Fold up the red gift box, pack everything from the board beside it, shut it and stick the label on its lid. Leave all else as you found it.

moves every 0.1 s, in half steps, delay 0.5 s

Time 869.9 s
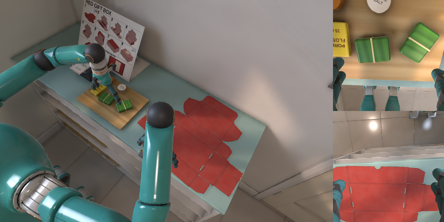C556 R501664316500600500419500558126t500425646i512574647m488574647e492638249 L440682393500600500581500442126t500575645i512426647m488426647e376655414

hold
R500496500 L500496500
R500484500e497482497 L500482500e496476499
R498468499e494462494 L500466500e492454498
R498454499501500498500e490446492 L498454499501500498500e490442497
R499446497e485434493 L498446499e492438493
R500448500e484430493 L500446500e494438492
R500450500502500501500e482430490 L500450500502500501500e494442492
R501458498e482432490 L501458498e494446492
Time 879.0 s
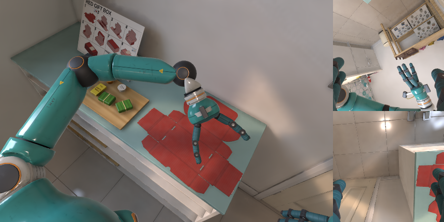C556 R595632252500600500419500559126t500425646i512574647m488574647e566580183 L547628308553547429584460536126t500575645i512426647m488426647e443610355

L500494637421432516500e443498507
L485514649420430518500e444498505
L467538653421428523500
L448562653420428526500
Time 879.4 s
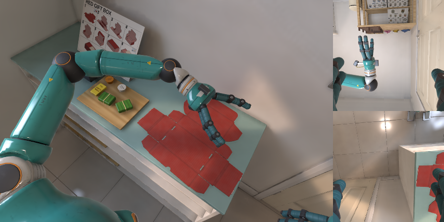C556 R595632252500600500419500559126t500425646i512574647m488574647e566580183 L553614322580515441559498580126t500575645i512426647m488426647e433609358

L427584647420426526500
L405606631421424529500
L384624611422424533500e443500494
L366630587426426535500e447502493
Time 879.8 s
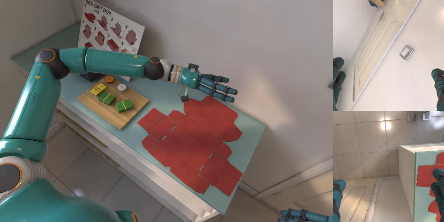C556 R595632252500600500419500559126t500425646i512574647m488574647e566580183 L551614354599505484511555583126t500575645i512426647m488426647e421608359

L361634560434432541500
L371624536452448552500
L406596518474476559500e508506502
L451562509494504557500e533510509
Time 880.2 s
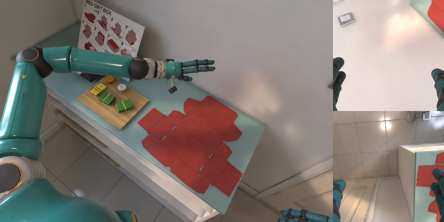C556 R595632252500600500419500559126t500425646i512574647m488574647e566580183 L533635386591530529462588529126t500575645i512426647m488426647e408607359

L488536504503524549500e545510510
L506520502505534542500e547510509
L509520497505538537500e547514509
L513510494504538533500e544510506
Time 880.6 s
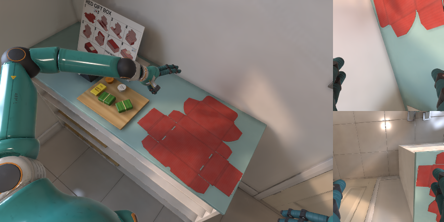C556 R595632252500600500419500559126t500425646i512574647m488574647e566580183 L504663397557571542435570470126t500575645i512426647m488426647e399607357

L511514491501538530500
L513512487500538527500
L511512485496536526500
L512510483494536523500
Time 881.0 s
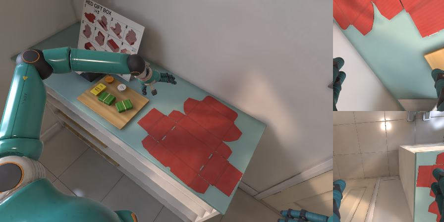C556 R595633252500600499419500559126t500425646i512574647m488574647e566580183 L500671398537586536413545482126t500575645i512426647m488426647e407610359

L510510482494534519500e529516501
L509508480493534516500
L506508481493532516500
L508506482493530515500
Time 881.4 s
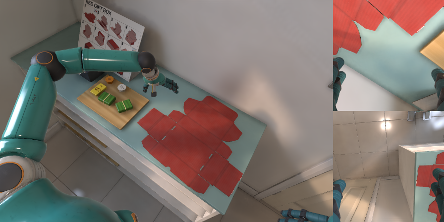C556 R595632252500600500419500559126t500425646i512574647m488574647e566580183 L502674396526593528403524509126t500575645i512426647m488426647e416611360

L508506482492526510500
L506504483493524508500
L505504485493522508500
L505504485494518506500
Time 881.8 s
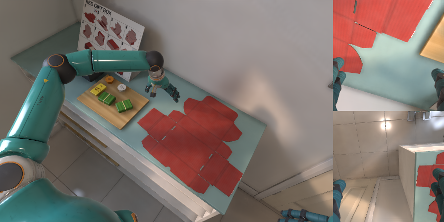C556 R595632252500600500419500559126t500425646i512574647m488574647e566580183 L504676391516597516407509537126t500575645i512426647m488426647e423614360

L504502487494514504500
L503502490494512504500
L502502494497510503500
L501502496497506501500
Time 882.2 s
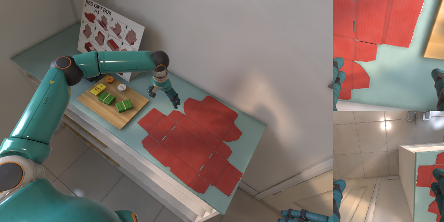C556 R595632252500600500419500559126t500425646i512574647m488574647e566580183 L506677387510599508416504554126t500575645i512426647m488426647e428615360

hold
hold
hold
hold
